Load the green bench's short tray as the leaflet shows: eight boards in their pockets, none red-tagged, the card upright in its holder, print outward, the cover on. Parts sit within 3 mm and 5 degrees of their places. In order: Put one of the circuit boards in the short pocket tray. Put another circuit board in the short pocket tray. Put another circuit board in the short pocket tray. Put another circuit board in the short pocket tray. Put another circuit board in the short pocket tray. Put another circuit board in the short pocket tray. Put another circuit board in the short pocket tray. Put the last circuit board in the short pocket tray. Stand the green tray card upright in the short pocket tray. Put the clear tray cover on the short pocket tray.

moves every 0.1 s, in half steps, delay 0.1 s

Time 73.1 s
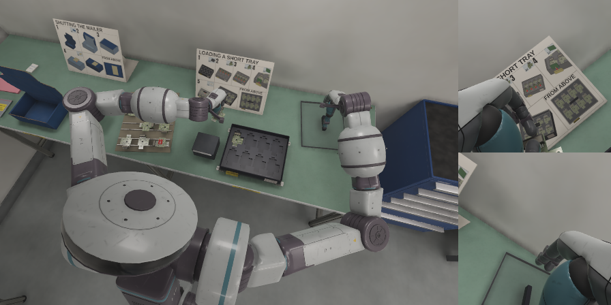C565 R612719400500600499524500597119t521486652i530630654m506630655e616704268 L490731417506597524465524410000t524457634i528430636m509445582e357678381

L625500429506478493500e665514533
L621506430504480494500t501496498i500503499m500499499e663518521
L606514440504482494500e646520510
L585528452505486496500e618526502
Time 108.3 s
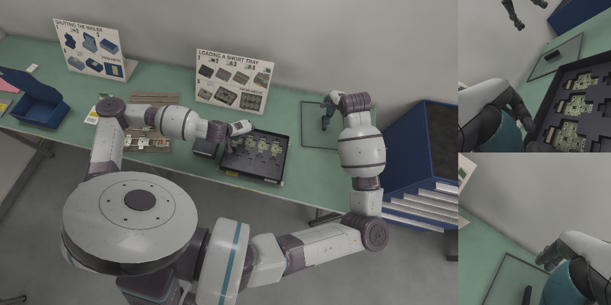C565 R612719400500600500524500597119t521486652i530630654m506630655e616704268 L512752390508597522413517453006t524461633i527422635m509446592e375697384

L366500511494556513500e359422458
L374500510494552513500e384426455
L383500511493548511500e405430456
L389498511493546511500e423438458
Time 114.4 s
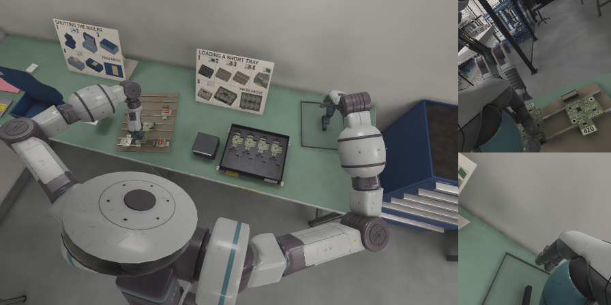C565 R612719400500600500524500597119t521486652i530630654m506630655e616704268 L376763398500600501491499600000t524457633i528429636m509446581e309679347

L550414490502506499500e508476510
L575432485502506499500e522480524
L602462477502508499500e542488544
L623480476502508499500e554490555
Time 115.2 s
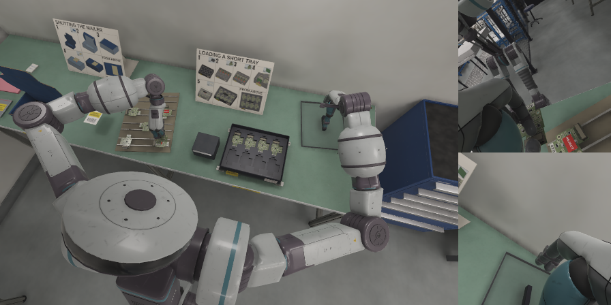C565 R612719400500600499524501597119t521486652i530630654m506630655e616704268 L414746391501600506500494600000t524457633i528429636m509446581e322673360

L636500471503508497500e595498563
L638502469503508497500e601500561
L638502471504506499500e609500558
L638500471503506497500e613498552
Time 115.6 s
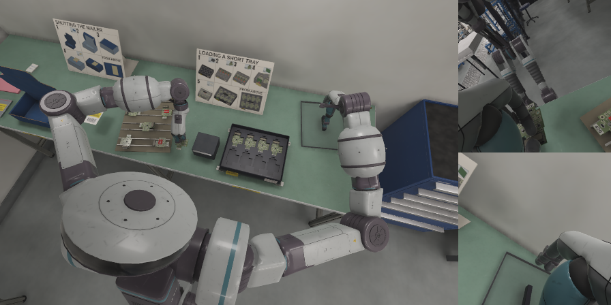C565 R612719400500600499524501597119t521486652i530630654m506630655e616704268 L442746385501600508505492600000t524457633i528429636m509446581e341673373

L638502471503506497500e620500548
L638502471503508497500e620502541
L638500471506508498500e628502536
L638502471506508498500e630502529
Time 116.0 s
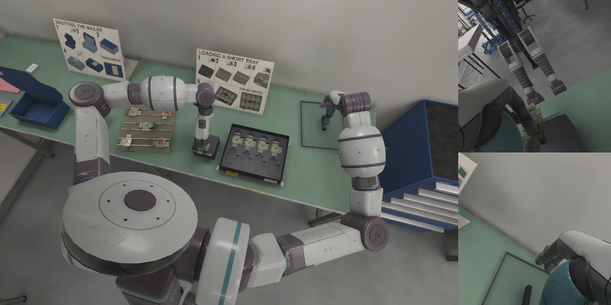C565 R612719400500600499524501597119t521486652i530630654m506630655e616704268 L469746380502599510510490599000t524457633i528429636m509446581e365673383

L632506471504506499500e625504520
L619512476503506497500e616508513
L594524483e592514507
L567542486e567524503
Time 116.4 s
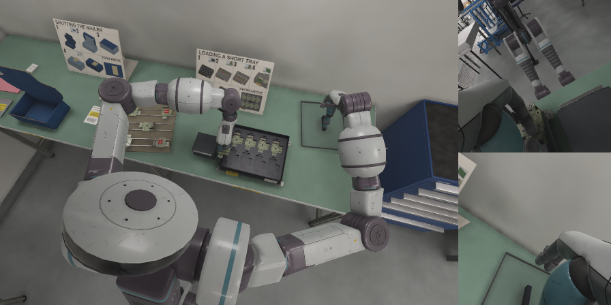C565 R612719400500600500524500597119t521486652i530630654m506630655e616704268 L495747375503599513515487598000t524457633i528429636m509446581e391673388

L540550494501502497500
L522550496
L510540498
L506526498
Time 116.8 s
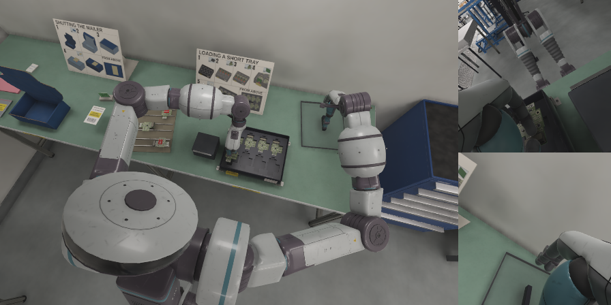C565 R612719400500600500524500597119t521486652i530630654m506630655e616704268 L502757373503599513516487598000t524457633i528429636m509446581e401678389

L503512501
hold
hold
hold
L500502500
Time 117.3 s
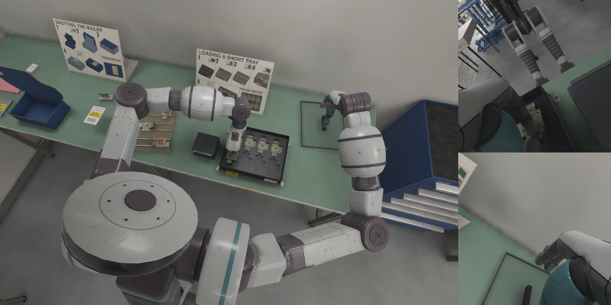C565 R612719400500600500524500597119t521486652i530630654m506630655e616704268 L503759373504599513516486598000t524457633i528429636m509446581e402681389

L500506500500498500500
L500512500
L498516501501496497500e496502499
L498520501
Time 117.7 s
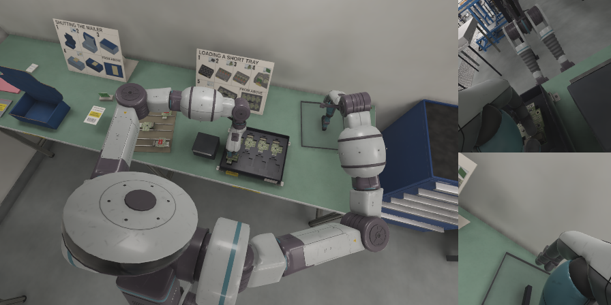C565 R612719400500600500524500597119t521486652i530630654m506630655e616704268 L503761373504599513515486598000t524457633i528429636m509446581e402681388

L498520501
L499522498
L502518499
L502518499
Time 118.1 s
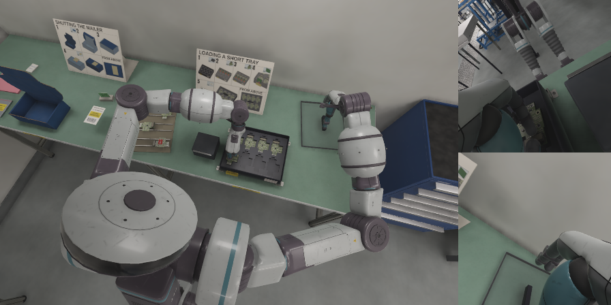C565 R612719400500600500524500597119t521486652i530630654m506630655e616704268 L503765373505599514513486598000t524457633i528429636m509446581e401683388

L500516500500498500500
L498516501
L498514501
L500510500
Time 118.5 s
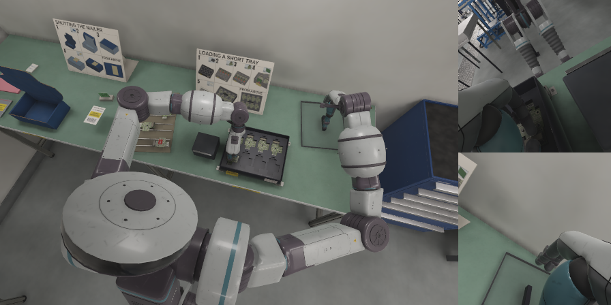C565 R612719400500600500524500597119t521486652i530630654m506630655e616704268 L503768373504599514512486598000t524457633i528429636m509446581e401685388

L502506499
hold
L500502500
hold
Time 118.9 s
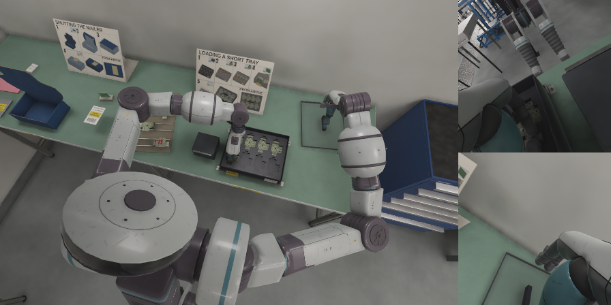C565 R612719400500600500524500597119t521486652i530630654m506630655e616704268 L503769373504599514512486598000t524457634i528429635m509446581e402686388

hold
Lt501498499i500502499
Lt499500500i500501500
Lt500501500i500499500
Lt500501500
Lt500502500i500498500
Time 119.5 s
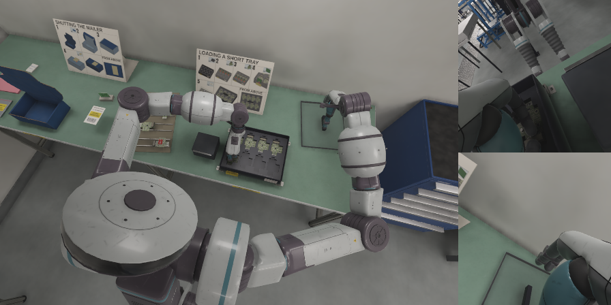C565 R612719400500600500524500597119t521486652i530630654m506630655e616704268 L503769373504599514512486598000t524457634i527429635m509446581e401686388

Lt500504500i499494500m500500505
Lt500503500m500500508
Lm500500508
Lm499500506
